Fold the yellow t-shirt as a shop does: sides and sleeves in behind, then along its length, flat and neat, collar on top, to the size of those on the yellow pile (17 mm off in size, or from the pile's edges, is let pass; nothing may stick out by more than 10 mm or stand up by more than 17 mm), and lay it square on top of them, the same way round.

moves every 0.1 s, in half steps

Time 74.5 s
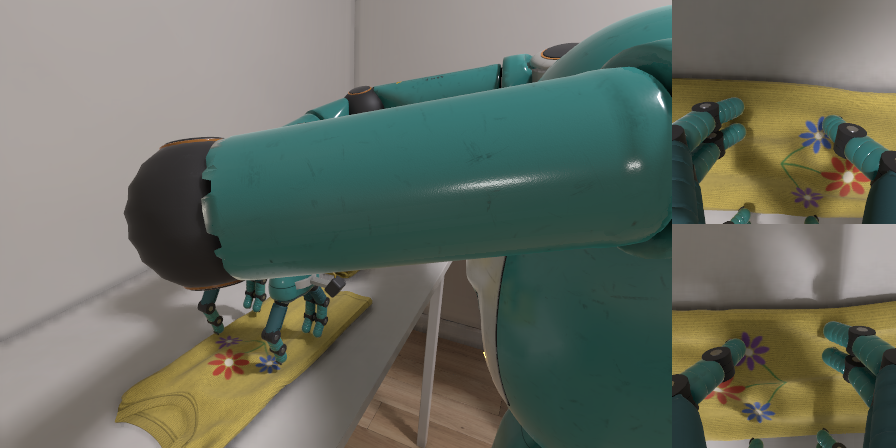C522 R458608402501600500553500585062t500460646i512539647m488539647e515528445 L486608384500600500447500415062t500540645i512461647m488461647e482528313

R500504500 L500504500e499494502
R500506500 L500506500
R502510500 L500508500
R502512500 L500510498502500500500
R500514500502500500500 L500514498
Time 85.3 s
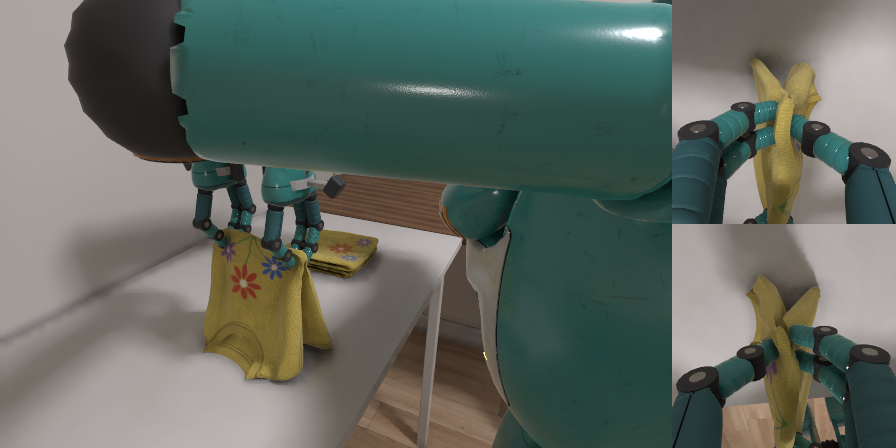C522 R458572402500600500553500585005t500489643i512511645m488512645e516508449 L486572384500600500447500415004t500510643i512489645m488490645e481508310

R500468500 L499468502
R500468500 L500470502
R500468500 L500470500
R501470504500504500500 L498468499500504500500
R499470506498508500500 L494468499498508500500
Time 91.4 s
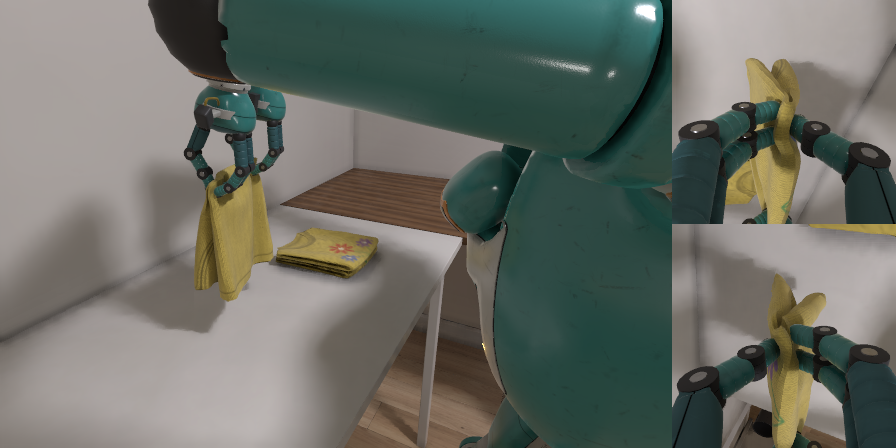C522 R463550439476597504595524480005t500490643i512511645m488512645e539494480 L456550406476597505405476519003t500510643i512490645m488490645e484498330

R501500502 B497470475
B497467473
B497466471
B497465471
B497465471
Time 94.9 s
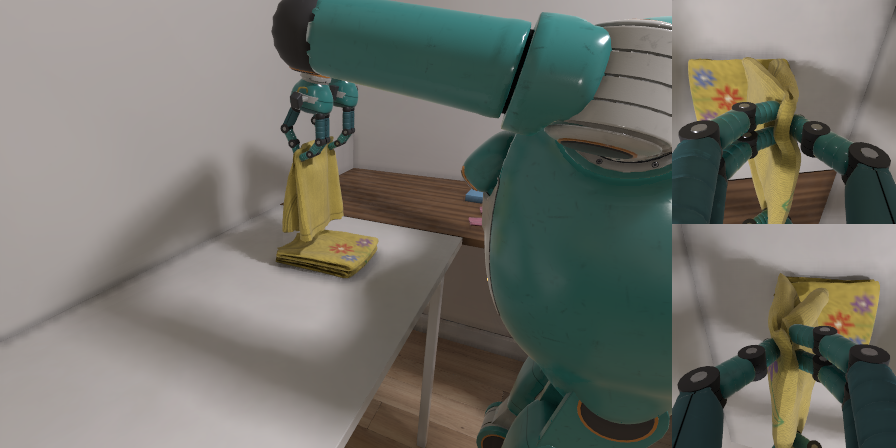C522 R497550496478597509589524461004t500490643i512511645m488512646e579494519 L484550465478597510411476539003t500510643i512490645m488491645e495498385

hold
hold
hold
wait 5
R495500503501502502500 L495500503501502502500
R489500506 L490500503
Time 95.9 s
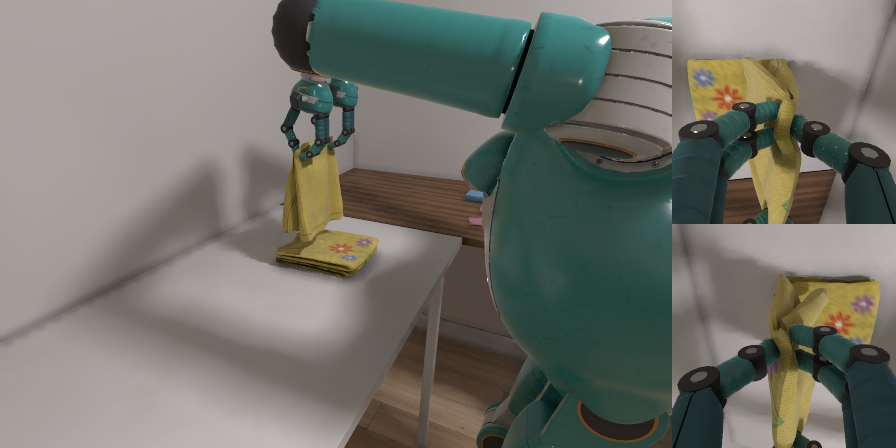C522 R497550496477597509589524461004t500490643i512511645m488512646e579494519 L483550465477597510411475539003t500510643i512490645m488491645e495498385

R487500505504502503500 L487500505501502502500
R485502506504500503500 L485502506502502504500
R486500507502500504500 L485502506502500504500
R485500510500500504500 L483500507502500504500
R482500509501500506500 L481498507503500505500
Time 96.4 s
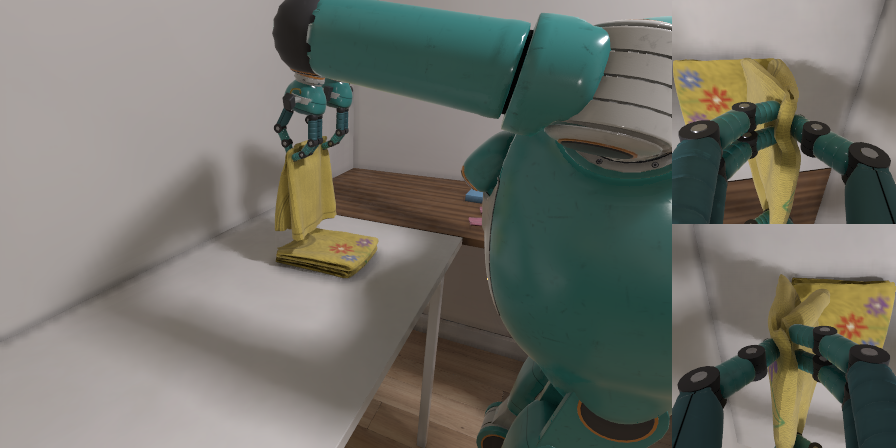C522 R494550498475596511588527461004t500490643i512511645m488512646e577495518 L480550466475596511412473539003t500510643i512490645m488491645e495498385

R481500507503500505500 L481500507503500505500
R481500507502500504500 L480502508503500505500
R480500508502500504500 L480502510
R478500509503500505500 L480502510502500504500
R478500509503500505500 L478502509501500506500
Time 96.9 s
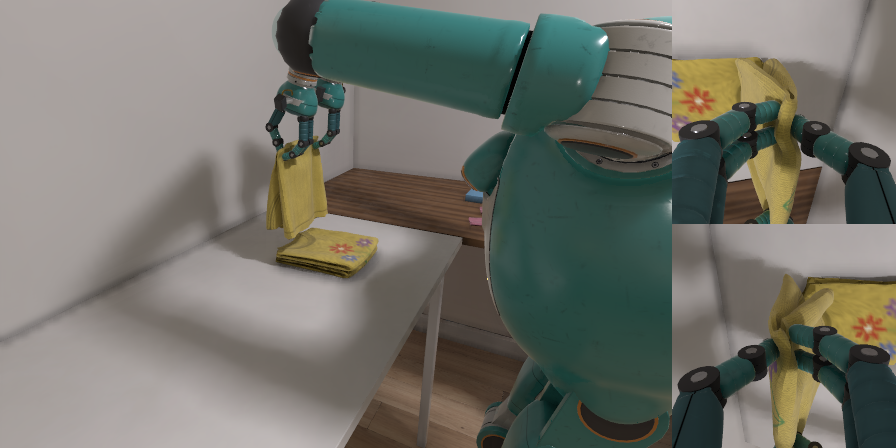C522 R488550500472595513587531461004t500490643i512511645m488512645e575496517 L474550469472595513413469539003t500510643i512490644m488491645e496499387

R478502509501500506500 L478502509501500506500t500482491
R478504509501500506500 L478502509503500505500
R477504512503500505500i500485494 L478502509503500505500
R477504512503500505500 L476502510503500505500
R474506511503500505500 L474502511503500505500m500514494
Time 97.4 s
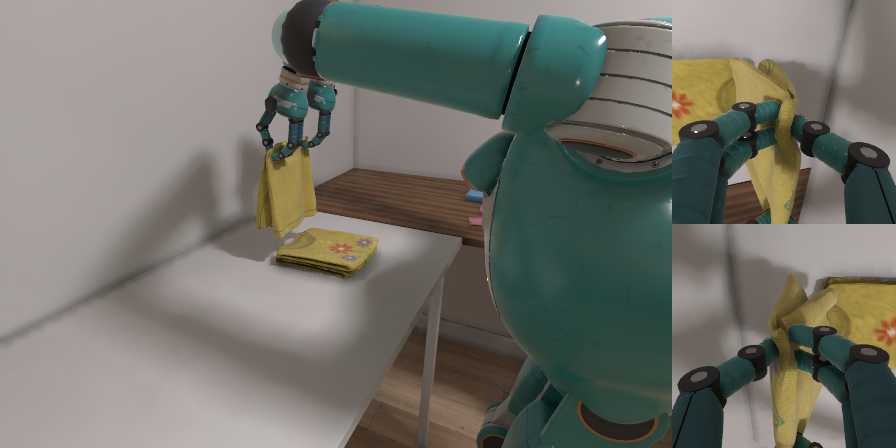C522 R482551503467593515585536462004t500490644i512511645m488512645e573497515 L468551472467593515415464538002t500510643i512490645m488491645e497500389

R472506510503500505500m500484493 L474504511503500505500
R471508513503500505500 L472506512503500505500
R471510513501500506500 L471508513503500505500
R472512512501500506500t500519490 L472512515503500505500
R472512512503500505500 L471516513501500506500
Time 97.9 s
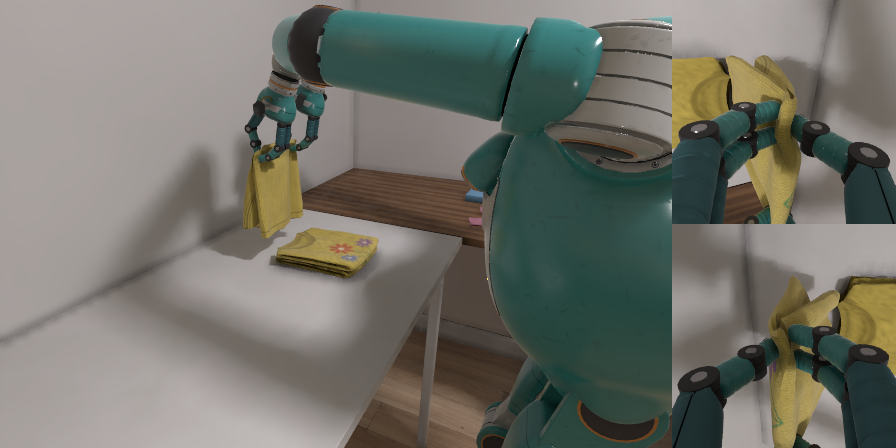C522 R474553506463591516584541463004t500490644i512511645m488511645e569500513 L461553475463591517417459537002t500510643i512490644m488491645e499502393

R476514510503502505500 L474518511503500505500
R479516511503502505500 L480518508503500505500
R486518507503500505500 L485516506503500505500
R490520503 L490518503
R496522502502500504500 L496522500502500504500
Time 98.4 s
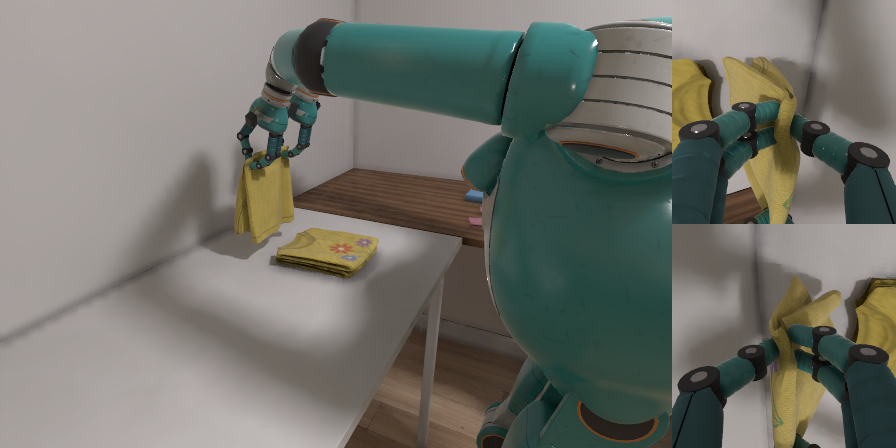C522 R469557509459589518582545464004t500490644i512511645m488511645e566504511 L455557478459589519418455536002t500510644i512490644m488491645e500505395

R498528501 L500528500
R500530500499500503500 L500530500501500502500
R500526500499500503500 L502528499
R504520498 L505524497
R512516496 L509518495i500514494
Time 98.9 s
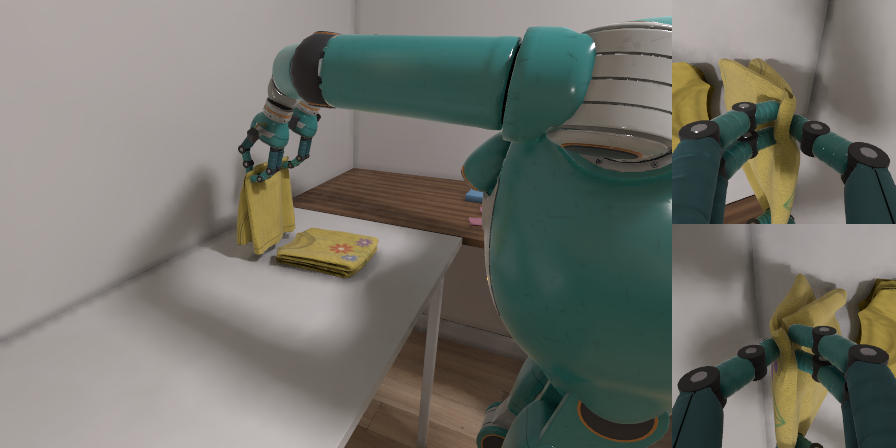C522 R468565509457588519581547464004t500490644i512511645m488511645e567507512 L455565477457588519419453536002t500510644i512490644m488491645e499509394

R517512493 L516512492
R522510491499500498500 L522508491499500498500
R525510487 L523508488
R526508489499500498500 L523508488499500498500
R522506491 L521504489499500498500
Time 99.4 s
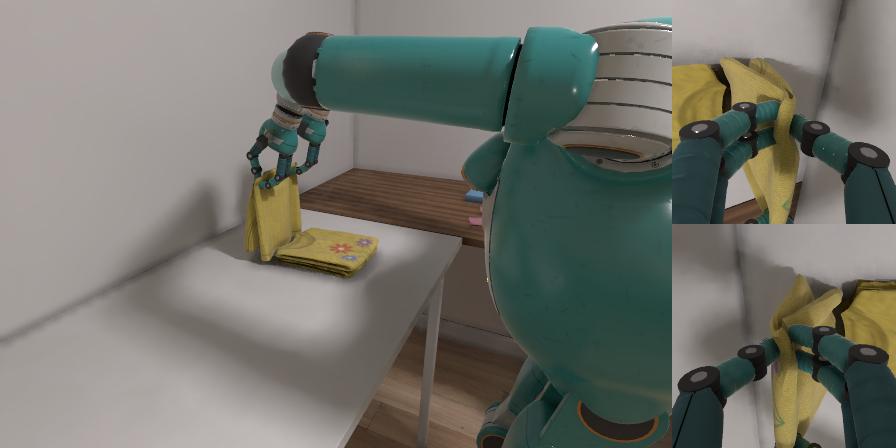C522 R474568506458589518581546464004t500490644i512511645m488511645e570507515 L460568475458589519419454536002t500510644i512490644m488491645e497509390

R520504492499500498500 L520502492
R519502493 L520502494499500498500
R517502493499500498500 L517502493
R517502493 L517500493499500498500
R515500494499500498500 L514500493
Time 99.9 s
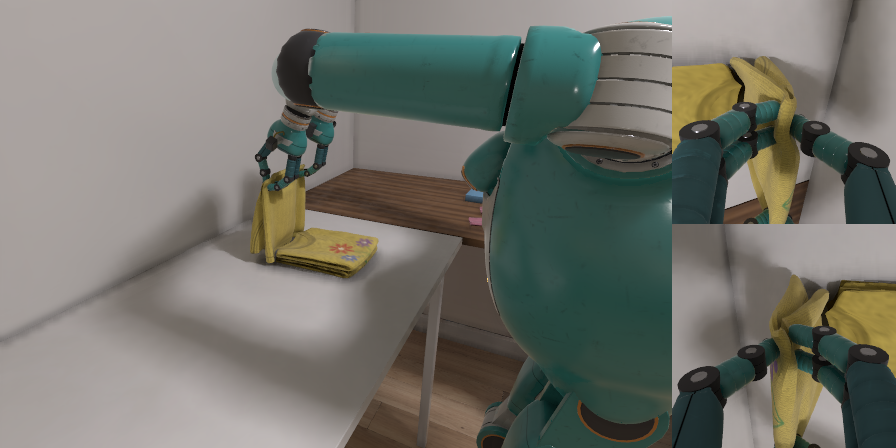C522 R479568504459590518582544464004t500490644i512511645m488511645e573507517 L465568473459589519418455536002t500510644i512490644m488491645e495509388

R512498494 L515500494499500498500
R511498494 L513502495
R507500496 L508502498
hold
hold
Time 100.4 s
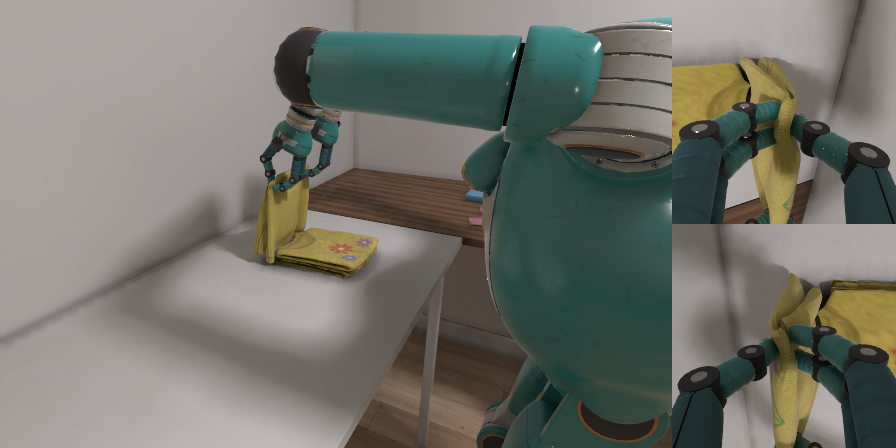C522 R481568503460590518582544464004t500490644i512511645m488511645e575506518 L468569472460590518418456536002t500510644i512490644m488491645e495508387

hold
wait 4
R505500497 L506500499
R512502496e506490503 L513500495
R518504495 L514500493
R519502493 L515500490
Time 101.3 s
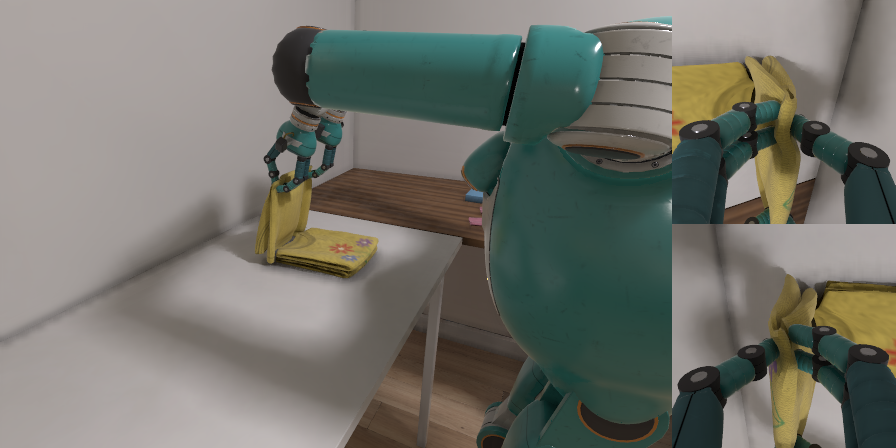C522 R484569502460590518582544464004t500490644i512511645m488511645e576505519 L470569471460590518418456536002t500510644i512490644m488491645e494508386

R519502493 L518502491
R519504493 L520504492
R520506492 L520506492
R522506491 L520508490
R522506491 L522508491
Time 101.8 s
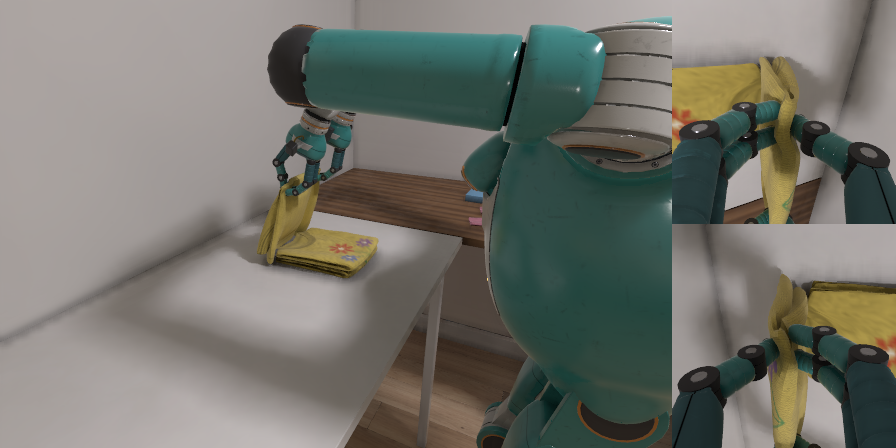C522 R490570500460590518582544464004t500490644i512511645m488511645e579505521 L476570468460590518418456536002t500510644i512490644m488491645e493508384

R523508492 L522508491
R523510492 L522510491
R522510491 L522512491
R521514489 L524514490
R522516491 L524516490
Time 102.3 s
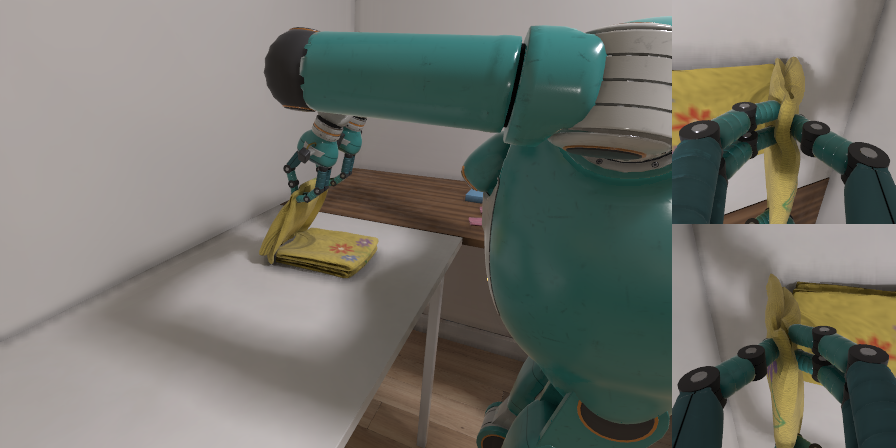C522 R496573497460590518582544464004t500490644i512511645m488511645e582505523 L482573465460590518418456536002t500510644i512490644m488491645e492509382

R522520491 L522520491
R522522491 L520522492
R522522491 L522522491
R522520491 L522522491
R522520491 L522520491
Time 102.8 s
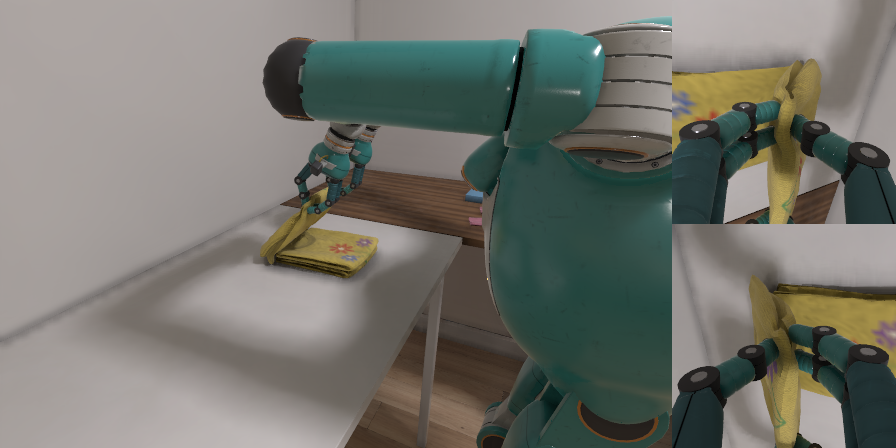C522 R501578495460590518582544464004t500490644i512511645m488511645e585508525 L487579463460590518418456536002t500510644i512490644m488491645e492511382

R522520491 L523518492
R520518492 L520518492
R520518492 L520520490
R518518491 L518520491
R518518491 L519518493
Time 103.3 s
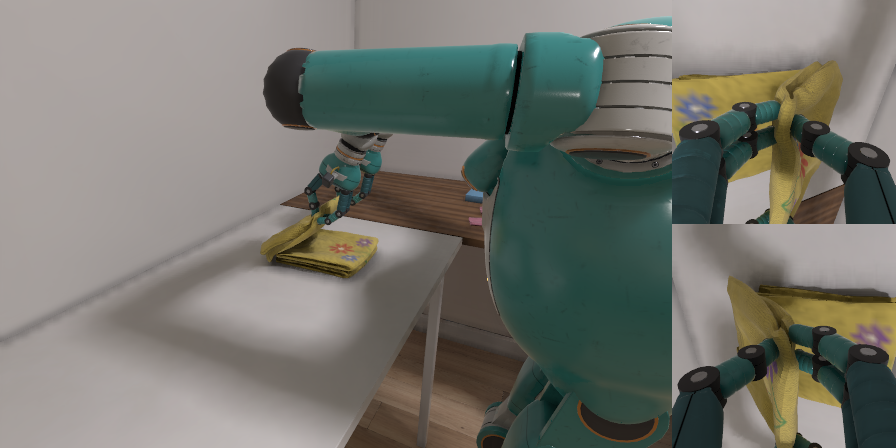C522 R507584492460590518582544464004t500490644i512511645m488511645e587510526 L493584460460590518418456536002t500510644i512490644m488491645e492514381

R516518492e501502502 L519518493
R517516493 L517518493
R514514493 L515516494
R514516493 L514514493e504500503
R513516495 L514514493
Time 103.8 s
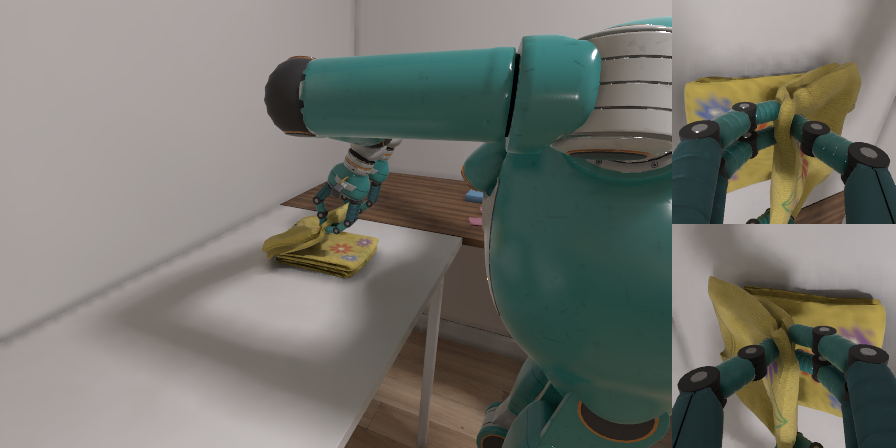C522 R511588490460590518582544464004t500490644i512511645m488511645e587512526 L498589459460590518418456536002t500510644i512490644m488491645e492516382

R513514495 L513512495
R513514495 L511514494
R509508495 L509510495
R505504497 L505506497
R502502499
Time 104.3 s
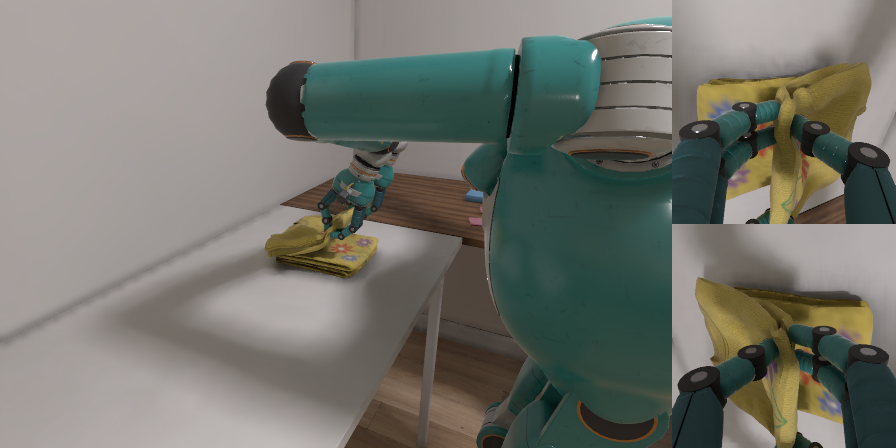C522 R513591489460590518582544464004t500490644i512511645m488511645e588513527 L500591458460590518418456536002t500510644i512490644m488491645e492518382

hold
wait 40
R502502499 L503502501
R506506499 L506506499
R510510497501502502500 L509508495501500502500
R510510497 L511510494
